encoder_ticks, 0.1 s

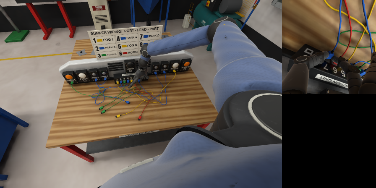R joints 79 53 -110 90 -50 -15 28, 814 -439 907, 24 0 -97, -10 100 -2, 62, tips 0 -12 174, 15 126 155, -15 19 179. Torso joints 944. Base. Head -30 53. Camera 121 -47 1752, 52 -30 -80, -51 -86 0
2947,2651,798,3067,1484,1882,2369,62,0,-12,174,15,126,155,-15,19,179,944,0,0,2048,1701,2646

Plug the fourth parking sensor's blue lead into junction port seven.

2946,2657,798,3081,1482,1874,2375,47,0,-3,169,15,126,155,-15,10,176,944,0,0,2048,1702,2646
